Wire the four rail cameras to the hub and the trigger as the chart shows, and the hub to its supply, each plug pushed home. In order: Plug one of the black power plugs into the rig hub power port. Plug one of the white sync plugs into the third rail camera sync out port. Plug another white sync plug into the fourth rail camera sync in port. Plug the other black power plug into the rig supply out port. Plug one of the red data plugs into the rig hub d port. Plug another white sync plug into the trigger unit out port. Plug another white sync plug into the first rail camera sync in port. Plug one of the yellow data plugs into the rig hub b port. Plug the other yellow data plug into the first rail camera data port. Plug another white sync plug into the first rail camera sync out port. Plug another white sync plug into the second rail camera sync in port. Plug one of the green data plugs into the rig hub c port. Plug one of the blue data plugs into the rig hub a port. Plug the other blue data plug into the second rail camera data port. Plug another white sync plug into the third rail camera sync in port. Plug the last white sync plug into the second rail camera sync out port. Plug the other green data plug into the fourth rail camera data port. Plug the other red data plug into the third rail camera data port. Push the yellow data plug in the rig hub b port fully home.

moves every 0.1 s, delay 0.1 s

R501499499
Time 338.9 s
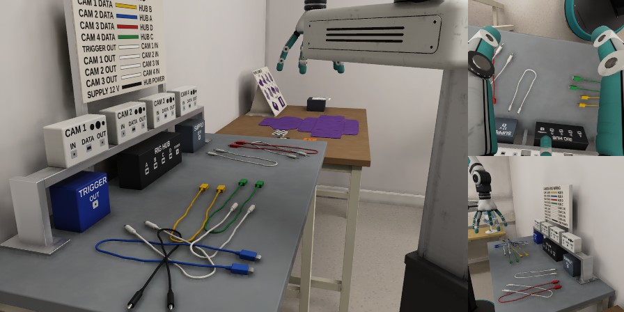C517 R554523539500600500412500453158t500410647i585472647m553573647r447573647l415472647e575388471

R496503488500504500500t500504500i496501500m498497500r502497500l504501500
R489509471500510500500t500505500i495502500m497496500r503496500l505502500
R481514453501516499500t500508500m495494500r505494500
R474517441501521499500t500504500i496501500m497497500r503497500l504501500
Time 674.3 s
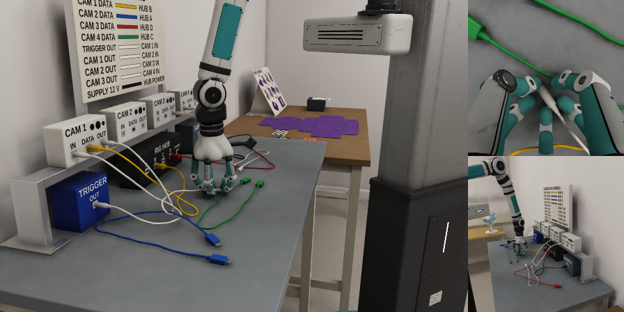C517 R487598496504600504422506437030t500477646i523493646m513519646r487518646l478493646e519440501

R501500501
R501500501
hold
hold
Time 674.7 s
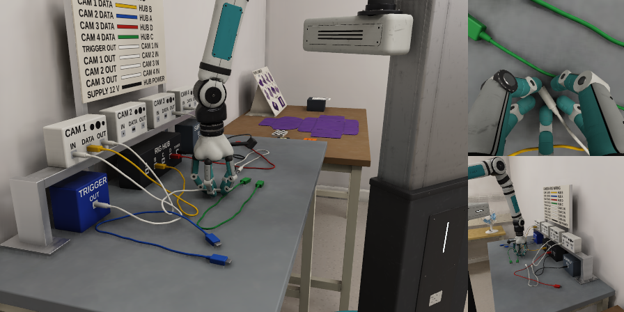C517 R487598496504600504422506437029t500478646i522493646m513518646r487518646l479493646e519440501

hold
Rt500501500i498501499m499498499r502498499l503501499
Rt500502499i497501498m498497499r502497499l504501499
R501500501
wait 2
Ri499500500
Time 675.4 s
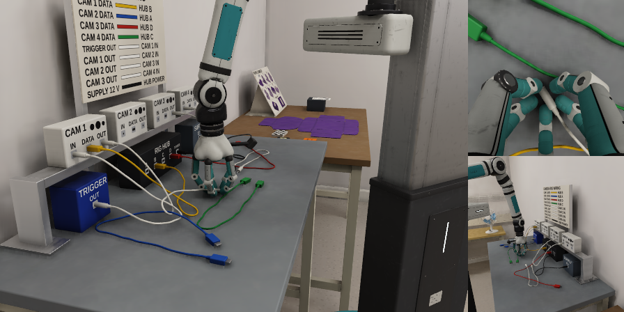C517 R487598496504600504422506437025t500479645i520494644m512516645r488516645l482494645e519440501

hold
hold
hold
hold
hold
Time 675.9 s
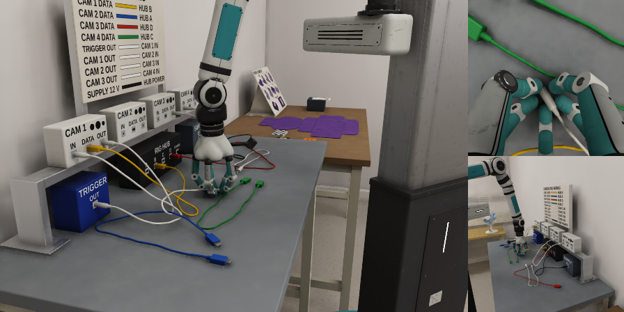C517 R487598496504600504422506437024t500479645i519494644m512516645r488516645l482494645e519440501

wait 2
R501500500501499499500i501500501l499500500
R501500500503499496500t500499501m500501500r500501500
R500499499507500492500i502500501l498500501
R499498499509500489500r500501501
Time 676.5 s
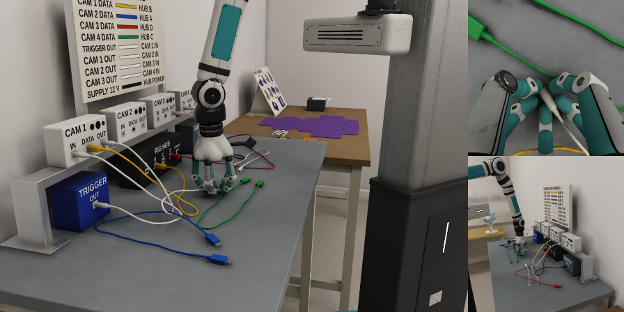C517 R487598496507600506423509437024t500479645i520493645m512516645r488516645l482494645e519441501

R498497498510500488500m500501501
R499497498511500487500
R499498498511500487500
R498498499511500487500
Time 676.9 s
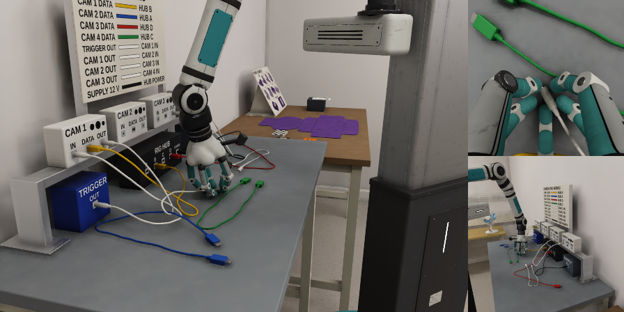C517 R486597496524595520426531440027t500478646i521494646m513517646r487517646l481494646e518448496

R498498499511500487500
R498499498510500488500
R498499498510500488500
R498499499510500488500
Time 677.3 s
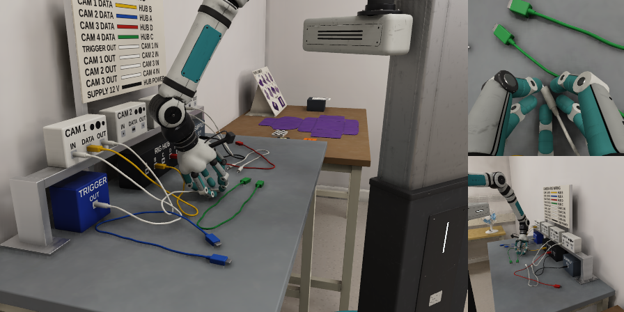C517 R486597495541584534435554447027t500478646i521494646m513517646r487517646l481494646e518461492

R500499499506500492500
hold
hold
hold
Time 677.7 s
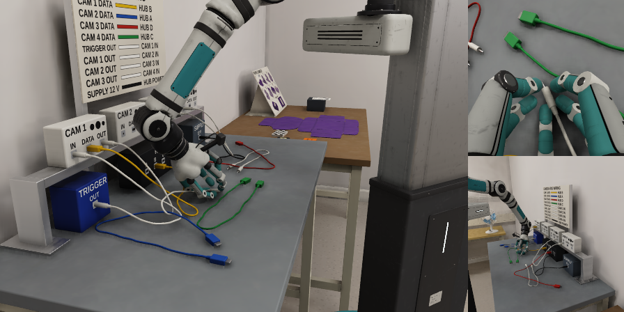C517 R485596495551575541442566452027t500478646i521494646m513517646r487517646l481494646e518472491

hold
hold
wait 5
R500499500t500501500i499500500m499499499r501499499l501500500
R499498499t500504498i495501498m496496497r504496497l505501498
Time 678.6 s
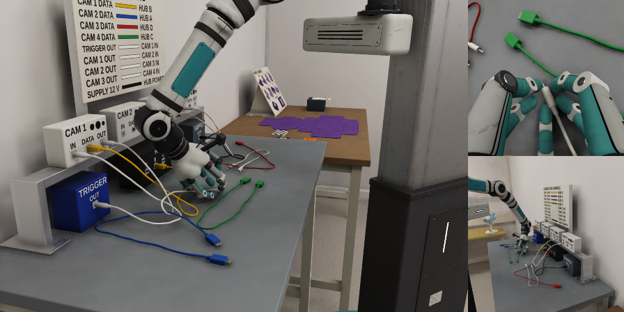C517 R485596495551576541442565452026t500478646i521494646m513517646r487517646l481494646e518472491

R499497499t500505498i493502497m495494497r505494497l507502497
R500495499m496495497r504495497l506502497
R500493499t500503499i496501498m496496498
R501491500r504498498
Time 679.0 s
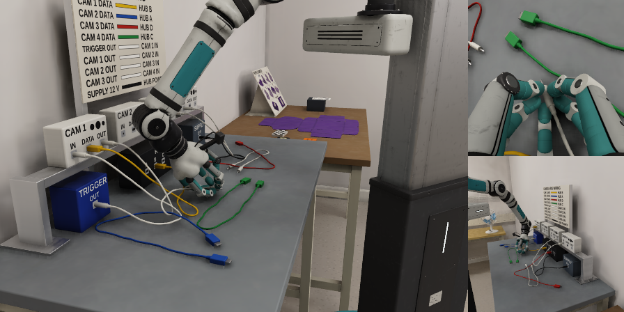C517 R484595495551576541442565452018t500483644i515495643m511512644r489512644l487496643e518472491

R501489500
R502489500
R501493500
hold
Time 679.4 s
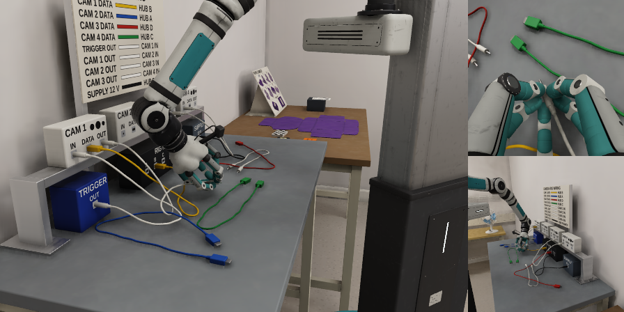C517 R484591494550576541441565452016t500484643i514495642m511512644r489511644l487496643e518468490

R501499501
hold
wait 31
R501498500500498500500
R502492501501490500500
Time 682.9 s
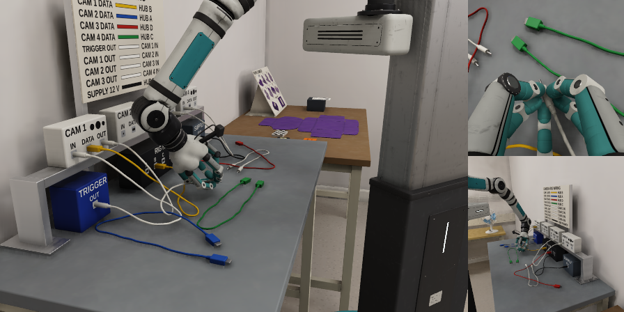C517 R484591494551576541442565452016t500484643i514495642m511512644r489511644l487496643e518468491

R503484502501480500500t500501500i499501500m496498498r504498498l502501499
R502475502500471500500
R502470502500466500500m495498498
R500471502501463500500i499500499
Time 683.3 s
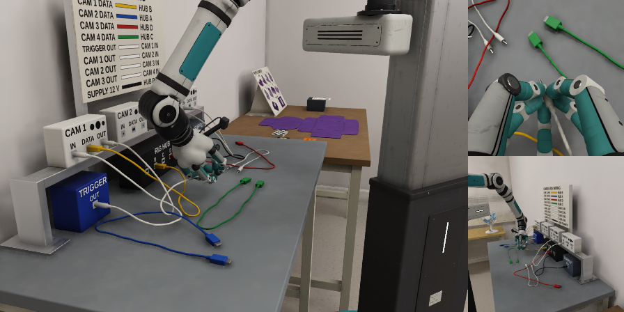C517 R484585495538575554456566438015t500485643i513496642m511511644r489511643l488496642e520458486

R498474501501463500500
R495477499501463500500
R493479497501463500500m496498498r505498498
R490481496501463500500
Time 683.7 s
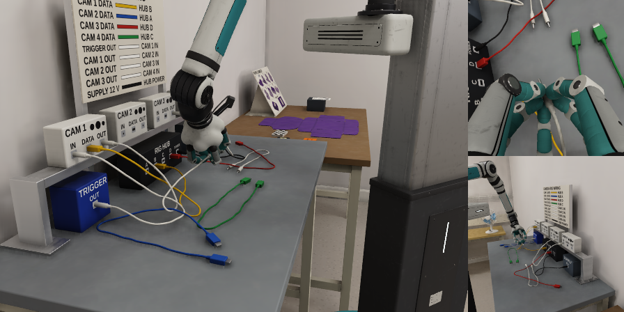C517 R482574496504575566495566425015t500485644i512496642m511511644r489511643l489496642e527440479

R488482496501463501500
R487483496501462501500
R485483496501463501500
R482484494501464501500
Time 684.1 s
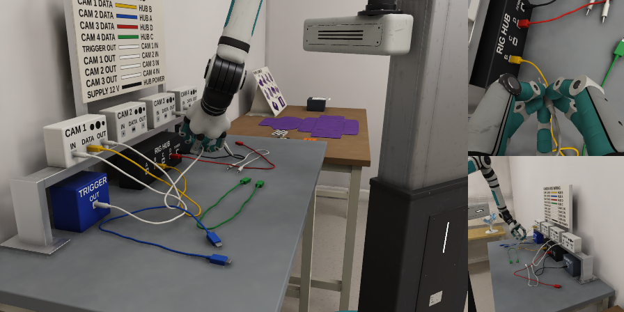C517 R476566494468574559535567435014t500485644i512496642m511511644r489510643l489496642e533427478

R477485492501464501500
R465486491501465501500
R453486492500468502500
R451490498500476502500
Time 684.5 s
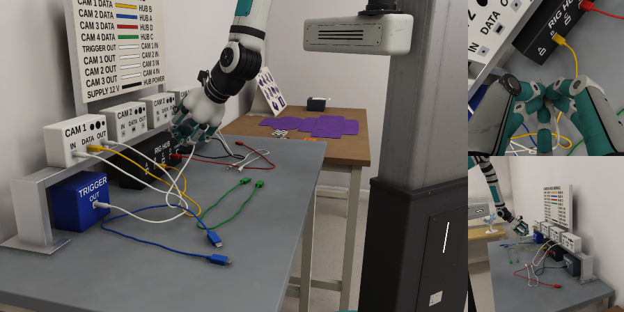C517 R464560489442573536563568463014t500485644i512496642m511511644r489510643l489496642e535420484

R454493503500484502500
R465498506500491501500
R476500506499496501500
R486501505
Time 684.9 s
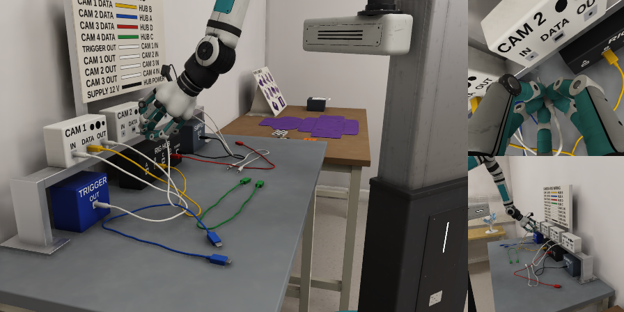C517 R445558489434572519569569481014t500485644i512496642m511511644r489510643l489496642e530421492

R493501505
R497500503
R500499502500499500500
R501499501
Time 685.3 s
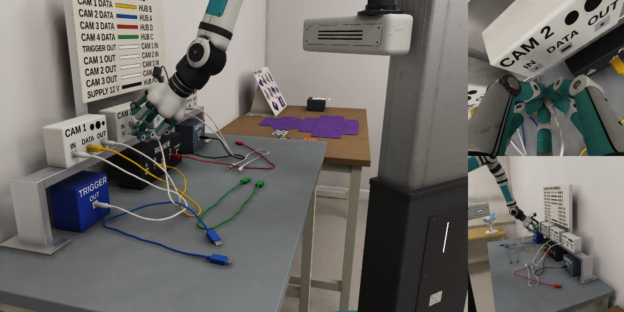C517 R441559490433572518569570481014t500485644i512496642m511511644r489510643l489496642e528423494

hold
hold
hold
hold
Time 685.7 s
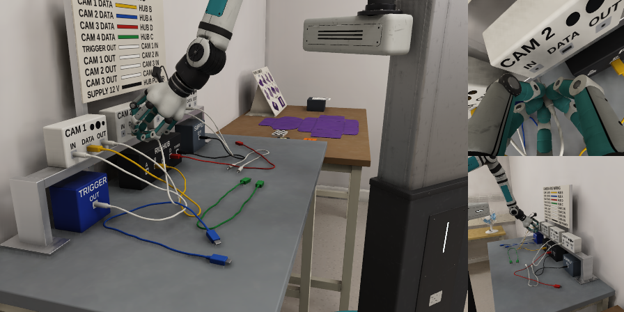C517 R441559490433572518569569481014t500485644i512496642m511511644r489510643l489496642e528423494

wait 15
R500500502501501502500
R498501503501501503500
R498502503501500503500
R498501503500500503500
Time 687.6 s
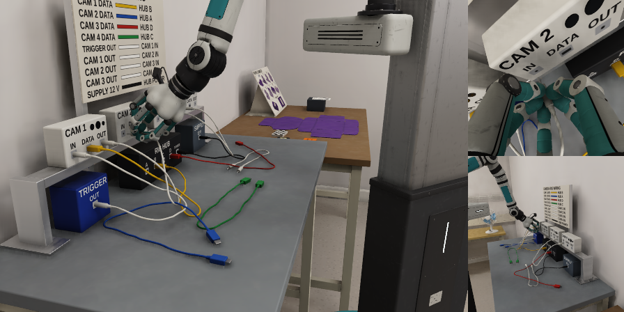C517 R440559491431570519568571482014t500485644i512496642m511511644r489510643l489496642e528424494

R499500502
hold
R500499501
hold
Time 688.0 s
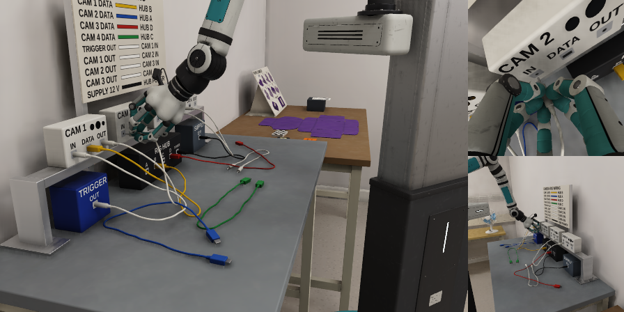C517 R439559492430569519566573481014t500485644i512496642m511511644r489510643l489496642e527425494

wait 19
R501499501
R500499502
R499499502
R498500502
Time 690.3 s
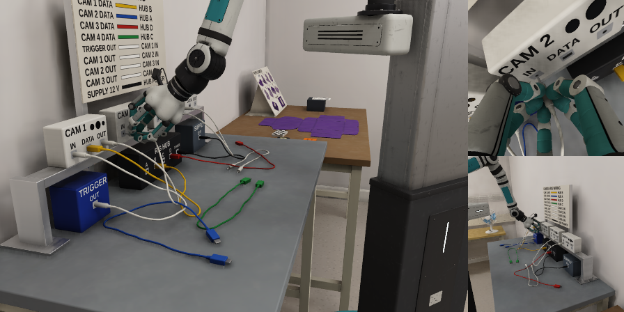C517 R439559492430569519566573481014t500485644i512496642m511511644r489510643l489496642e527425494

R497500502
hold
hold
hold
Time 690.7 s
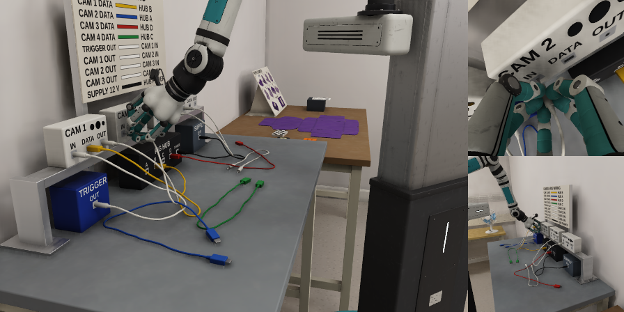C517 R438560492430569519566573481014t500485644i512496642m511511644r489510643l489496642e526426495

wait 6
R501499501
hold
hold
hold
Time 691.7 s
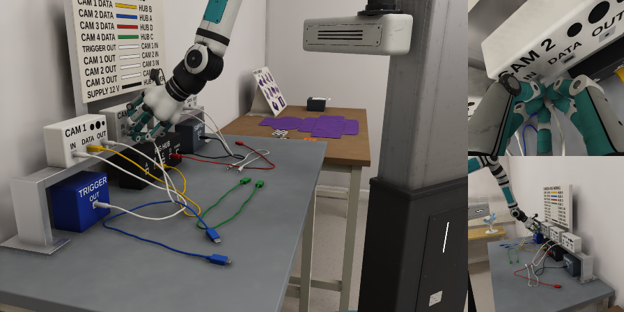C517 R438560492430569519566573481014t500485644i512496642m511511644r489510643l489496642e526426495

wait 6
R500498501
R499498501501500501500t500501499i499501499m495498497l501501499
R498499501t500503498i496502498m493495496r507496496l504502498
R498500501r507495495l504502497
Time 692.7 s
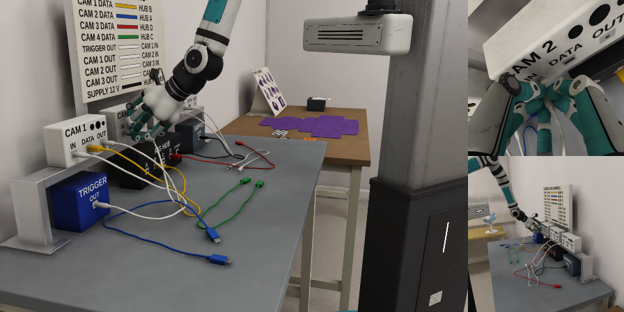C517 R437559493429568519566573482014t500486643i512496641m511510643r489510643l489496642e526426495

R497499501r507495496
R497499501500500501500
R496499502i498501499m493495496
R497499502500500501500t500499501i501500501m495498498r504498499l500500501
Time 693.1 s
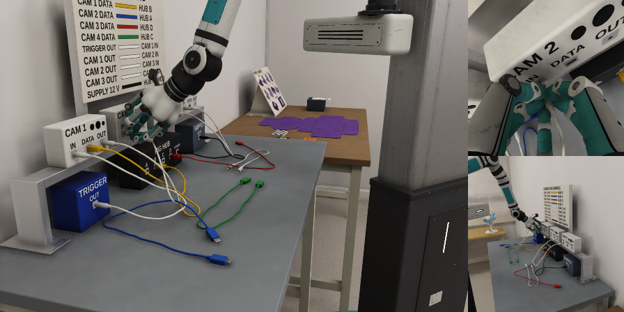C517 R436560493429568520565574482012t500487642i510497641m511510643r490510643l490497641e526427495

Rt500501500i499500500m494496497r506497497l502501499
Rt500501499i498501499m494495496r506496496l503501498
Rt500502499r507495496
hold
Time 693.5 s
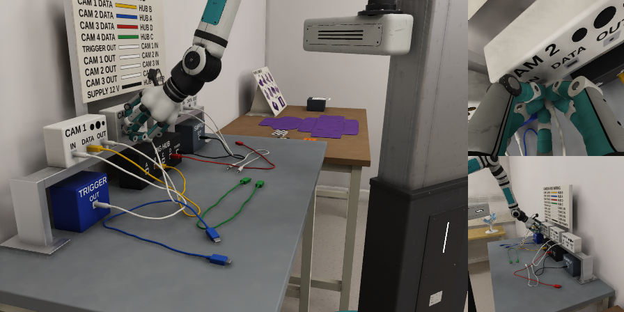C517 R436560493429567520565574482012t500487643i510496641m511510643r490510643l490497641e526427495

R501498501t500499500i501500500m496499498r504499498l499500500
R502498500t500494503i507498504m500504502r500504502l493498504
R504498499t500489504i513496505m504510503r496510503l487496505
R507499498500501500500t500490503i512496505m504510503r496510503l487496505
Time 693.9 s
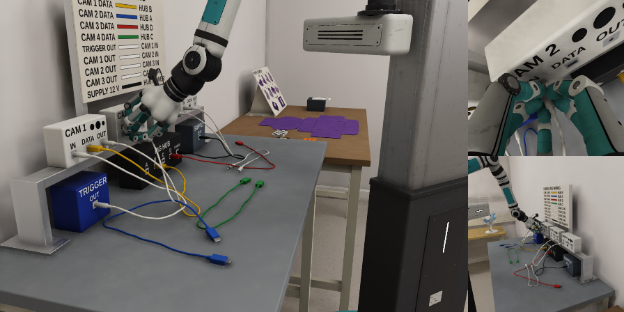C517 R436559493429567520565574482017t500483644i514495643m511512644r489512644l487495643e526427495

R509500498m504508502r496509502
R510501498500501500500m502503501r498503501
R508500498
R505499498
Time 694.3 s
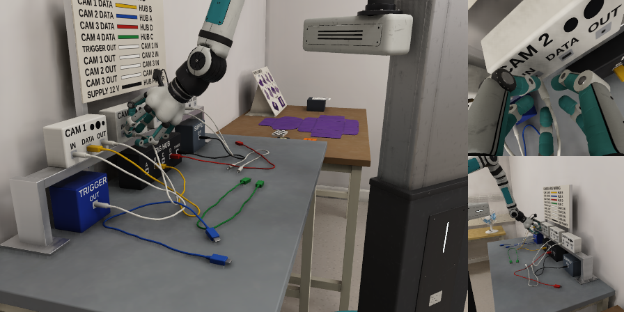C517 R439560492429567521565574481035t500475646i523492647m515521647r485521647l476492646e527426494

R503499499
hold
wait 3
R501498501t500503500i497501500m498497500r502497500l503501500
R500498502t500506500i494502500m496494500r504494500l506502500
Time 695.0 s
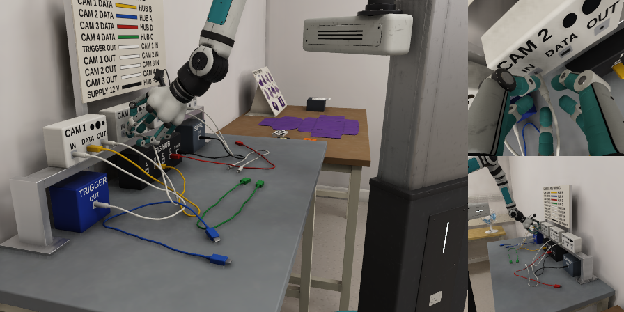C517 R440560491429567521565574481035t500475646i524492647m515521647r485521647l476492647e527426493

R499498502t500509500i491503500m494492500r506492500l509503500
R498499502t500510501i490504500m493491500r507491500l511504500
R498499502t500501499i497501498m497497498r502497498l503501498
R499499502t500506497i490503495m494491495r506492495l510503495
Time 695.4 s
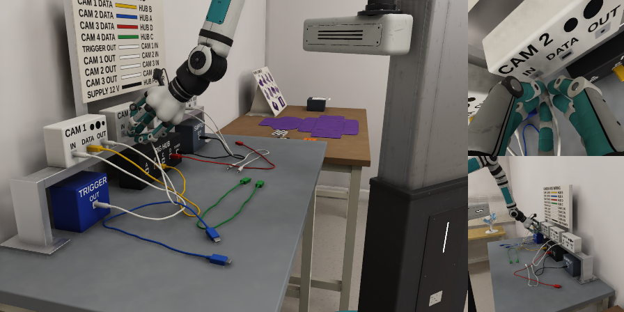C517 R439559492429567521565574481015t500485647i515495647m509513647r491513647l485495647e527426493

R499499501t500510494i486505491m491488491r509487491l514505491
R498499501t500512494i484505491m490486490r510486490l516505491
R497498502t500507497i491503496m493491495r507491495l509503496
R496497503t500507496i490503494m492490493r508490493l510503494
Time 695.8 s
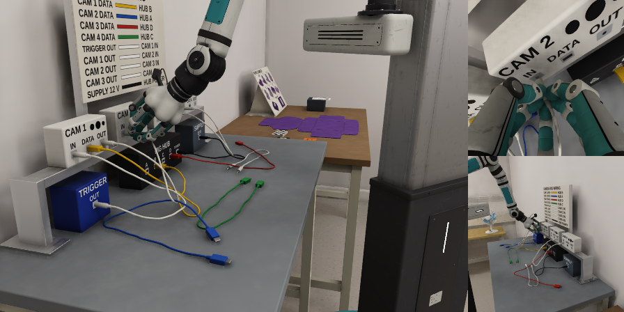C517 R438559492429567521565574481008t500488644i509497644m507509645r493510645l490497644e527426494

R494497503t500508496i488503493m491489492r509488492l512503493
R492498504500501501500t500509495i487503492m490487490r510486490l514504491
R491498504i487503492
R490498504
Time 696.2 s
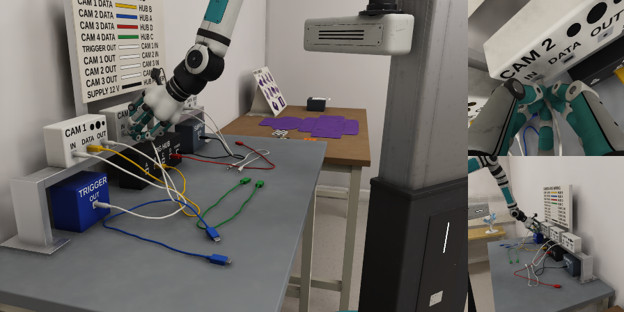C517 R438559492429567521565574481008t500489644i509498644m507510645r493510645l490498644e527426494

R490498504
R490497505
R489497505
hold
